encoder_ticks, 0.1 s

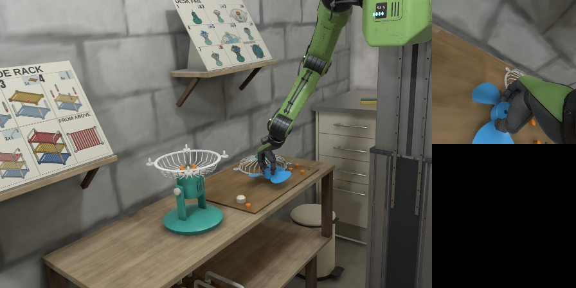R joints -40 35 90 -68 122, 85 -473 70, -7 6 -100, -26 -96 -4, 38, tips 16 22 124, 23 72 125, 6 76 125, -10 40 63. Torso joints 942. Base. Camera 1194 503 613, -63 -73 -27, -74 67 -7
1591,2442,3067,1272,3434,38,16,22,124,23,72,125,6,76,125,-10,40,63,942,0,0,2048

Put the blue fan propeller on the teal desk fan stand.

1553,2468,3125,1257,3440,23,15,36,121,23,65,124,6,64,123,-10,40,60,942,0,0,2048
